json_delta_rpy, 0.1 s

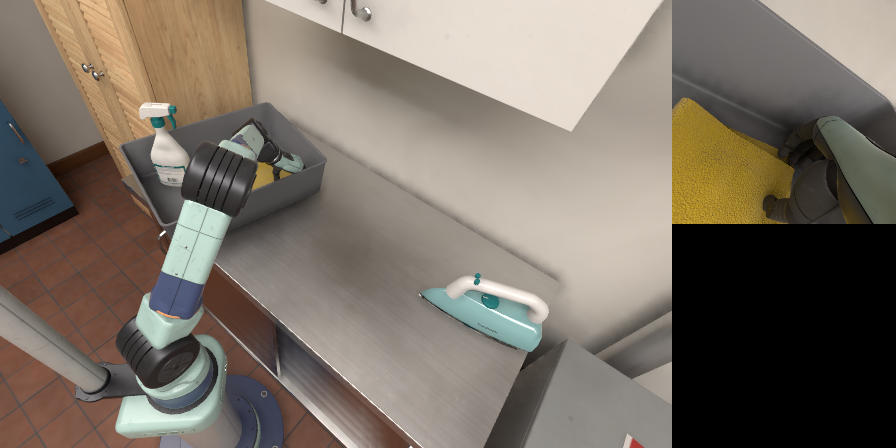R 279 541 23, -4 1 -100, 94 33 -3, 45, tips 15 16 124, 21 77 125, 4 77 125, -12 78 122, -27 80 109. Camera 290 -301 807, 12 64 -76, 99 -9 8

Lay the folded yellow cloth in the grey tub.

{"arm": {"position": {"x": -0.6, "y": -0.3, "z": -0.1}, "grip": 0.44, "thumb": {"thumb_x": 0.0, "thumb_y": 2.8, "thumb_z": 0.0}, "index": {"index_x": 0.0, "index_y": -1.3, "index_z": -0.6}, "middle": {"middle_x": 0.0, "middle_y": -3.1, "middle_z": -0.2}, "ring": {"ring_x": 0.0, "ring_y": -2.4, "ring_z": 0.0}, "little": {"little_x": 0.1, "little_y": -3.0, "little_z": 0.0}}}
